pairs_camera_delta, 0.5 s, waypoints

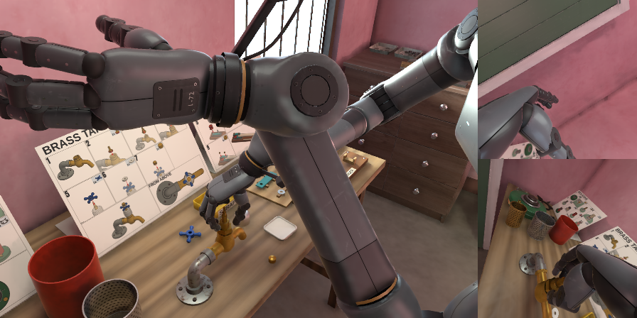R -28 139 850, -1 83 55, -98 10 -16, 29, tips 16 25 123, 26 69 124, 6 71 124, -13 41 62. L -157 -103 329, -86 -42 31, 49 -46 74, 96, tips 17 13 122, 29 -106 123, 6 -107 125, -18 -107 121. Base. Camera 721, 0 -84 -55

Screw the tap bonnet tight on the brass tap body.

R: position x=+0 y=-3 z=+4 rotation rx=+0.3 ry=-49.2 rz=-32.4 grip=+1 thumb thumb_x=+0 thumb_y=+0 thumb_z=+0 index index_x=+0 index_y=+1 index_z=+0 middle middle_x=+0 middle_y=+0 middle_z=+0 ring ring_x=+0 ring_y=+0 ring_z=+5 | L: position x=-1 y=+0 z=+0 | base forward=+0 left=+0 turn_left=+0.0
